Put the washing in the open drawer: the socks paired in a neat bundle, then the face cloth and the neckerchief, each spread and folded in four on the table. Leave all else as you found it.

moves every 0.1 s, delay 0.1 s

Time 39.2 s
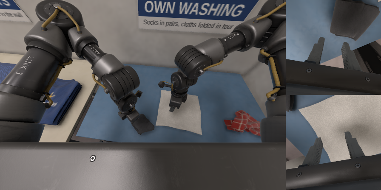C557 R541623310505600494539503592048e589526327 L481625296501600500566499425038e439531331 E500557

R467504494501538496500 L426494531e400495479
R467504494501538495500 L421495527e399494466
R466503494501539495500 L422494523e407493457
R466503493501538495505 L428493520e419495452
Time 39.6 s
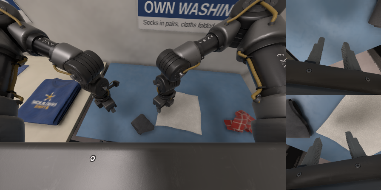C557 R527625308508599492581499559051e573528330 L452623308500600500566500425038e399528323 E500557

R468504493502538495500 L434492520
R469506493502538494503 L440492520
R468506494502538494500 L454493516
R467506494502538494503e463505496 L468494512
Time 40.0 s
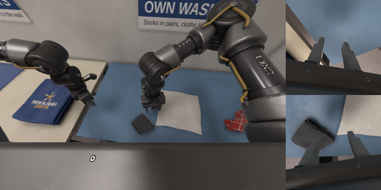C557 R514626305510599489599491510059e559531331 L425620317501600500566499425038e371528304 E500557

R467508494502538494500e463504494 L484497507
R468510494503537493500
R469512494503536493500
R471510495503534494500
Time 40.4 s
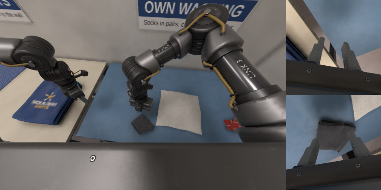C557 R501630303513598486589482459062e544534329 L417619320500600500566500425038e365529297 E500557

R477508496502526495500 L500500500
R485505497502517497505
R493503498501509498500
hold
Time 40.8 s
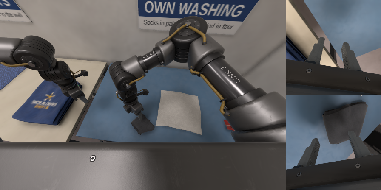C557 R491633301515598483566478428062e535540327 L417619320500600500566500425038e365529297 E500557

R500500501500500500497
hold
hold
hold
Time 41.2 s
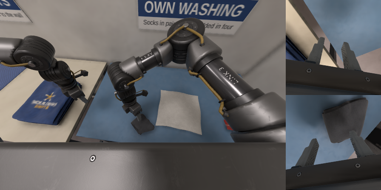C557 R490633301515597483564478426064e533540327 L417619320500600500566500425038e365529297 E500557

hold
hold
R505506498500504500500
R509514496500507500500
R510525496500507500500
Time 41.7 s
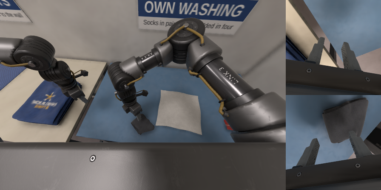C557 R491634301514598483563478425064e534541327 L417619320500600500566500425038e365529297 E500557

R507531497500505500500
R503530499
R501524500
R500517500
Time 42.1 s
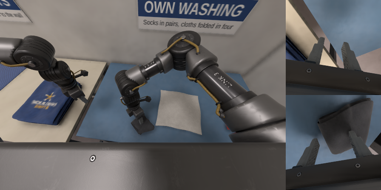C557 R494645299513597482557478421064e536550328 L417619320500600500566500425038e364529297 E500557

R500511500
hold
R500502499500500501492
R501501498
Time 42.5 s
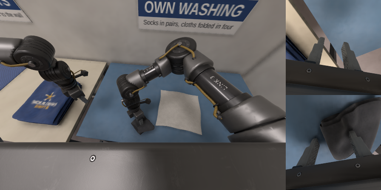C557 R494650300513597482557478421064e536554328 L417619320500600500566500425038e365529297 E500557

R503501496500500500477
R504501495
R504501495501500500483
R504502494
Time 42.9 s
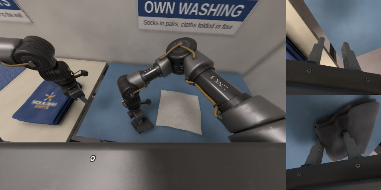C557 R494650298513597482557477421041e536554328 L417619320500600500566500425038e365529298 E500557

R504503495501500501490
R505503494500500500490
R505504494500500500490e500500500
R505504494500500500490
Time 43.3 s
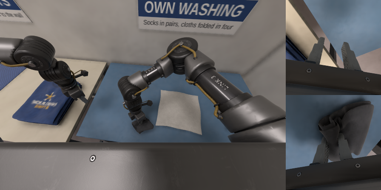C557 R496649296513598482557478421020e537554328 L417619320500600500566500425038e365529298 E500557

R505504495500500500492
R504504496500500500493
R503504498500500500494
R502504499500500500493
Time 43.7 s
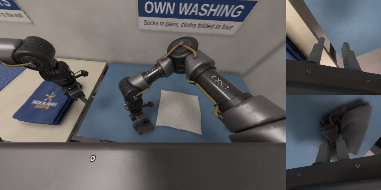C557 R497649295513598482557478421013e537553328 L417619320500600500566500425038e365529298 E500557

R502504499500500500493
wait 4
R502501498502501501500
R502496497505501503500
R503488496509500506500
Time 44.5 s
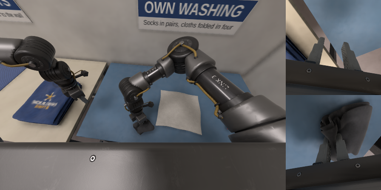C557 R497649294512598483557479421012e538553328 L417619320500600500566500425038e365529298 E500557

R504480494511500508500
R507470491510500508500
R510463487508500506500
R513458486504499503500e501459497
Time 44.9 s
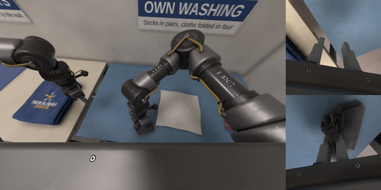C557 R499641292503600496559495419011e540547329 L417619320500600500566500425038e365529297 E500557

R517457487501497501500e502446493
R526464497500491500500e520451497
R537473509500485499500
R547484522499479499500
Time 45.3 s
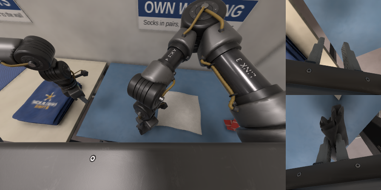C557 R506625288499600501563501422011e543528328 L417619320500600500566500425038e365529298 E500557

R553490532499476500500
R560494539500474500500
R566494542501473500500
R575494537501473500500e601499477
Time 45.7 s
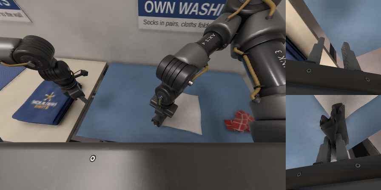C557 R526620299500600499584500446011e572524329 L417619320500600500566500425038e364528297 E500557

R583494531500472499500e601490464
R582494521500472499500e590490455
R579493516500472500500e582497448
R578493505500473500500e579505440
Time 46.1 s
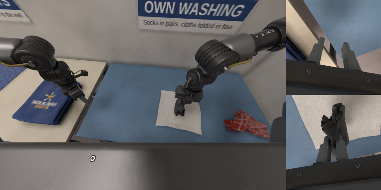C557 R558617312500600500598500480011e612522316 L416619320500600500566500425038e364529297 E500557

R581493496501473499500e573511432
R575495487501472499500e560514432
R565495485500472499500
R558494489500473499500
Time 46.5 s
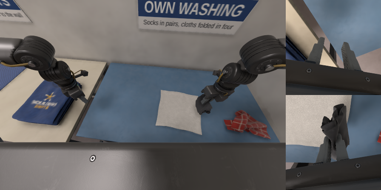C557 R589615312499600500599501517011e642526290 L416619320500600500566500425038e364529297 E500557

R553494494500475499500e526511450
R541495498500481499500e516505464
R527496500500487499500 L500500500
R513498501500492499500
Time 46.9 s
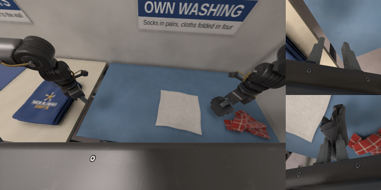C557 R610613309499600500588501547011e654531269 L416619320500600500566500425038e364529297 E500557

hold
hold
hold
hold
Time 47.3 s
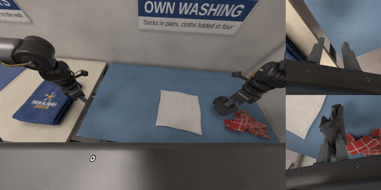C557 R613613309500600500585500553011e655532267 L417619320500600500566500425038e365529297 E500557

B499500498
B496500490
B492500478
R501499498 L501499499 B487500465
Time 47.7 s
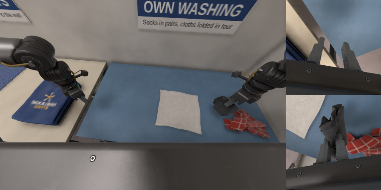C557 R613613309500600500585500553011e655532267 L417619320500600500566500425038e365529297 E500557

B483501454
R502500497 L502499499 B479501444
B476501437
B474502432
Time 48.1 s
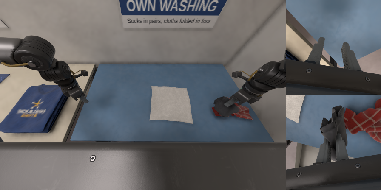C557 R613613309500600500585500553011e655532267 L417619320500600500566500425038e365529297 E500557

R500499499 B472502426
B471502425
B471502426
R499499500500501500500 L500500500 B472502426
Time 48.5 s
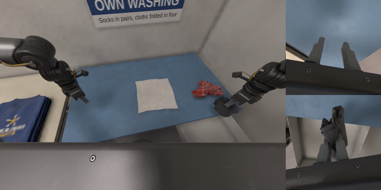C557 R614613308500600500584500554011e655532267 L417619320500600500566500425038e365529298 E500557

B474502430
B476502436
B479501444
L499500500 B483501456
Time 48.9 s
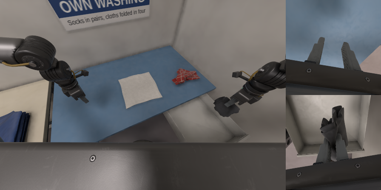C557 R614612309500600500585500553011e655532267 L417619320500600500566500425038e365529298 E500557

L498500500 B487501465
R498500502 B491501475
B496500488
R499500502 L499501500
